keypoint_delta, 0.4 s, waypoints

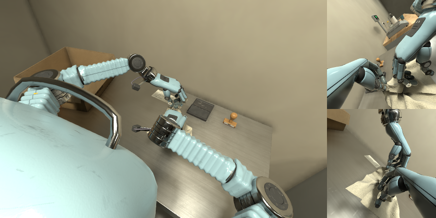R 66 508 424, 1 100 1, 31 -1 95, 33, tips 16 64 127, 25 114 127, 7 114 127, -12 115 122, -28 118 106. L 85 458 528, 4 100 3, -100 4 5, 0, tips 16 -83 124, 24 -98 126, 6 -99 126, -11 -96 122, -27 -100 106. Camera 1462, 6 68 73, 100 -9 0

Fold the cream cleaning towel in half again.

R492510510496501499504500506t500499500i500500500m500500500r500500500l500500500 L500499500500500499500500499t500499499i500502500m500500500r500500500l500500500
